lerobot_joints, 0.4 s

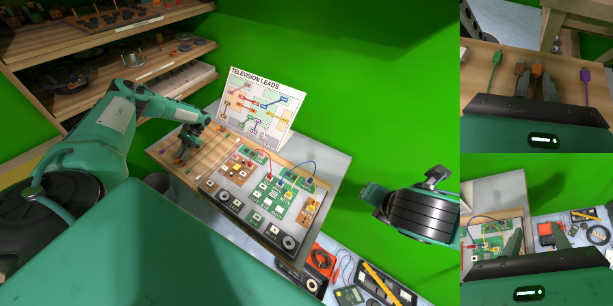R joints 95 46 -109 135 42 -83 -77, 520 -176 251, 63 -6 -77, -10 -99 0, 55. L joints 76 48 -124 59 108 -100 2, 461 534 30, -78 8 -61, 10 99 0, 24. Torso joints 762. Base. Head 32 50. Camera 121 42 709, 54 34 -77, 53 -85 0
{"right_j1.pos": 95.2, "right_j2.pos": 45.7, "right_j3.pos": -109.0, "right_j4.pos": 135.1, "right_j5.pos": 41.8, "right_j6.pos": -83.1, "right_j7.pos": -77.0, "right_grip.pos": 50, "left_j1.pos": 76.3, "left_j2.pos": 47.6, "left_j3.pos": -123.7, "left_j4.pos": 59.0, "left_j5.pos": 108.2, "left_j6.pos": -99.8, "left_j7.pos": 1.6, "left_grip.pos": 22, "t1.pos": 762.0, "forward.pos": 0.0, "left.pos": 0.0, "turn_left.pos": 0.0, "pan.pos": 32.1, "tilt.pos": 49.8}

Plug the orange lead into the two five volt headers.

{"right_j1.pos": 95.2, "right_j2.pos": 45.7, "right_j3.pos": -109.0, "right_j4.pos": 135.1, "right_j5.pos": 41.8, "right_j6.pos": -83.1, "right_j7.pos": -77.0, "right_grip.pos": 50, "left_j1.pos": 76.5, "left_j2.pos": 49.1, "left_j3.pos": -123.7, "left_j4.pos": 61.4, "left_j5.pos": 107.7, "left_j6.pos": -99.3, "left_j7.pos": 2.6, "left_grip.pos": 22, "t1.pos": 762.0, "forward.pos": 0.0, "left.pos": 0.0, "turn_left.pos": 0.0, "pan.pos": 32.1, "tilt.pos": 49.7}
